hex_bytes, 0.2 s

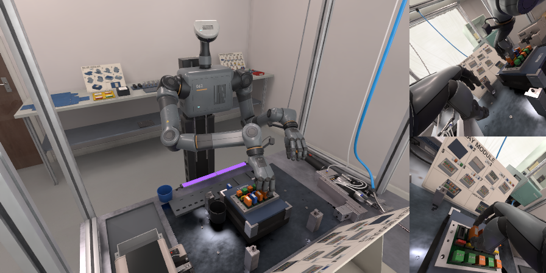R 209 557 602, 0 100 -7, 22 -7 -97, 11, tips 16 28 123, 25 67 125, 6 45 63, -14 42 56. L 378 528 783, -2 88 -47, 1 47 88, 55, tips 17 -11 124, 27 -82 125, 6 -83 125, -16 -84 121. Base. Camera 692, -1 47 88, 100 3 0

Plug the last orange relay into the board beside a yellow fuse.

7F67FD7CD800800800E8D7CC73E83381A8DA8408008008008008008008008008008008008006CA800800800800800800800800800800800800800800800
